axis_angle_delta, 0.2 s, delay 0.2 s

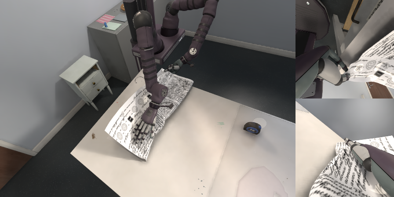R 399 -755 928, 1 -31 -95, 3 -95 31, 32, tips 62 118 83, 27 159 110, 4 171 116, -18 161 111, -41 137 96. L 251 -291 936, -56 -82 12, 22 0 98, 0, tips 12 -34 140, 16 -42 141, 7 -38 65, -9 -36 58, -23 -35 52. Camera 664 -994 1754, -40 42 -81, 83 54 -13

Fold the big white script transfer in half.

right position: 0.4 1.1 1.7; rotation: 0.20 0.97 -0.11 0.1; gripper: 3.2; thumb: -0.1 0.0 0.0; index: 0.1 0.0 -0.1; middle: 0.0 0.0 0.0; ring: 0.0 0.0 0.0; little: 0.0 0.0 0.1
left position: 0.0 0.0 0.0; rotation: 0.68 -0.51 0.53 0.1; thumb: 0.3 -1.1 -0.3; index: 0.1 0.9 -0.4; middle: 0.0 0.0 0.0; ring: 0.0 0.0 0.0; little: 0.0 0.0 0.1
